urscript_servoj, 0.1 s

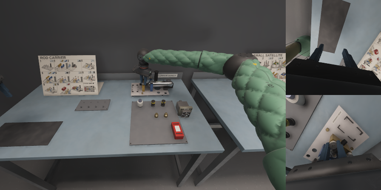R joints 93 22 -97 82 -86 84 -86, 880 -3 87, 0 0 -100, 58 82 0, 22. L joints 77 96 -65 117 97 -99 -65, 527 638 215, 0 0 -100, 100 6 0, 62. Torso joints 625. Base. Head 0 38. Camera 147 5 541, 79 0 -62, 0 -100 0
servoj([1.6308, 0.3926, -1.6942, 1.4290, -1.5052, 1.4700, -1.4988]) # right
rq_move(203) # right
servoj([1.3371, 1.6822, -1.1311, 2.0505, 1.6880, -1.7353, -1.1293]) # left
rq_move(112) # left
set_torso([0.625])
set_base([0.000, 0.000, 0.0000])
set_head([-0.0026, 0.6579])

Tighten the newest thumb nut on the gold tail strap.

servoj([1.6330, 0.3919, -1.6979, 1.4289, -1.5037, 1.4685, -1.0274]) # right
rq_move(254) # right
